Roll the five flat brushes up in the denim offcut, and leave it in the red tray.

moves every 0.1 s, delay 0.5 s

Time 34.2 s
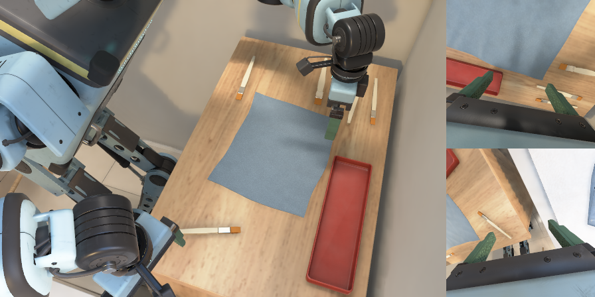C552 R467665313513598517443521421110e383611292 L553673404500600498529502596110e523632474

R508511520503493500500
R509508520502492500500
R510506520501491500500e522519495 Le501500500
R510505520500491500500
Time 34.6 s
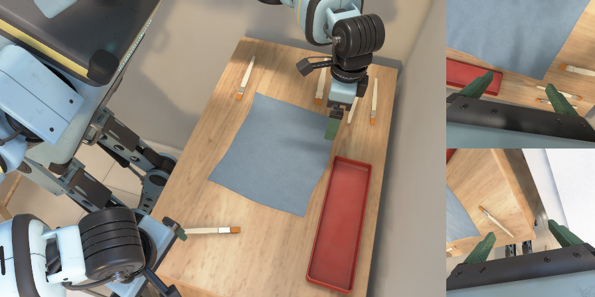C552 R468671319514596526448529420110e384624289 L553672404500600498529502596110e523631474

R510503520499490500500e526509496
R509503519498490500500
R508501517497490500500e524500498
R507502517496490500500
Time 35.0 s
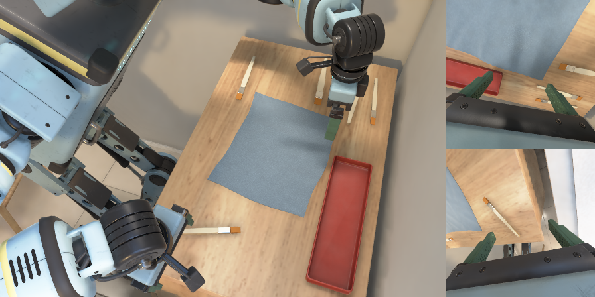C552 R472675327511595530458532415110e392632286 L553673404500600498529502596110e523631474

R507500514495491499500e523495500
R505500512494492500500e521492500
R505499510494492500500e521491501
R505499509494492500500e521491502
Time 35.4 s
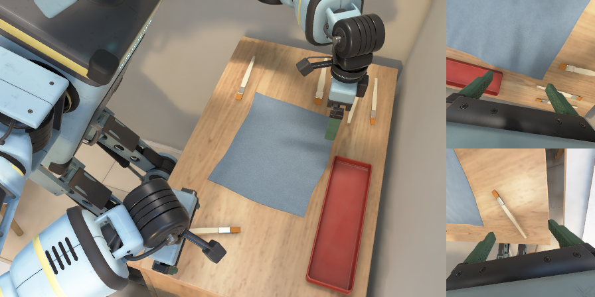C552 R476677336506595530471530409110e403637285 L553673404500600498529502596110e523631474

R504499507494493500500e519490503
R503498505494494501500e516489502
R502498504494495501500
R502498503494495500500e514489503
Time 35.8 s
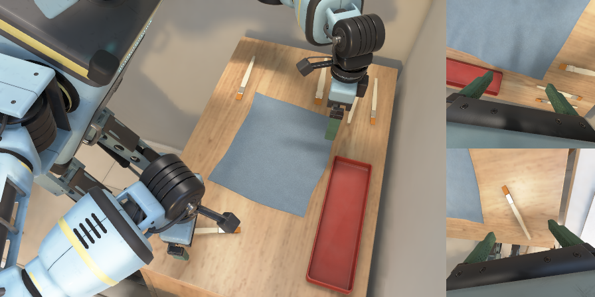C552 R478677342503597522483522404110e413636285 L553673404500600498529502596110e523631474

R502499502494495500500
R502498501495496500500e509490502
R502498500496497500500
R501499500496498500500e505491502 Le500499501
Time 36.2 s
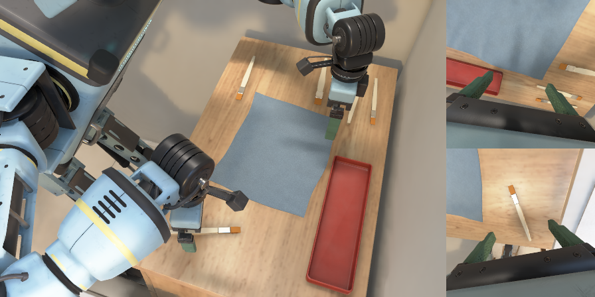C552 R480676345500599513493513401110e421631286 L553673404500600498529502596110e523631474

R500500500497499500500
R501498500498499500500
R501499499498499500500
hold
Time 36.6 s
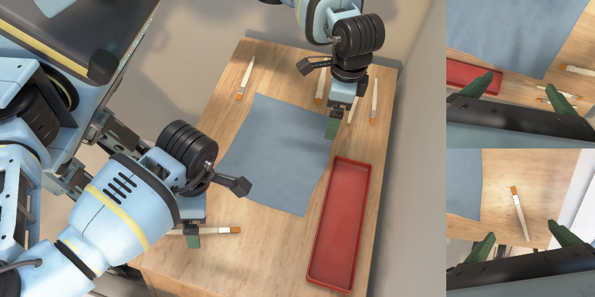C552 R481675345500600505500505400110e426627287 L553672404500600498529502596110e523631474

R500500500
hold
hold
R500504500500500500490
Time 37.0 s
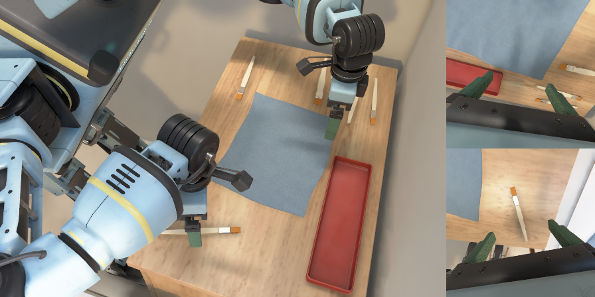C552 R481675345500600501502501400110e428625288 L553673404500600498529502596110e523631474

R501508500500500500470
R501513500
R501516501501499500462
R500520501e500505500
R500523500500499500476
R501522499
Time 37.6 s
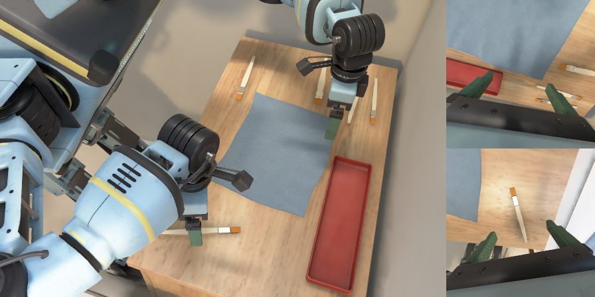C552 R481676345500600500502500400096e429625288 L553673404500600498529502596110e523631474

R500519500
R500514501
R500509501
R499505501
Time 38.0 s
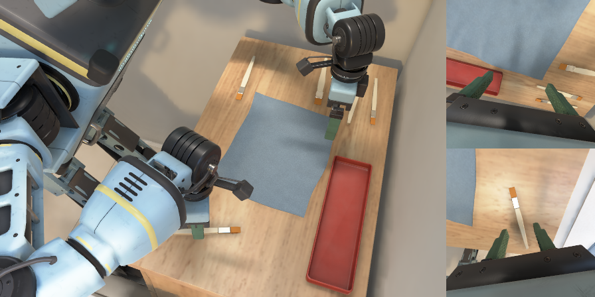C552 R481684346500600501503501400045e429627288 L553673404500600498529502596110e523631474

R500502500500500500503
hold
R500500500500500500496
hold
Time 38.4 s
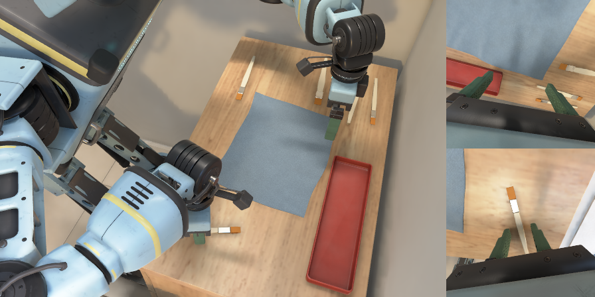C552 R482692346500600501504501400042e430630288 L553673404500600498529502596110e523631474

hold
hold
hold
R499501500500500499500
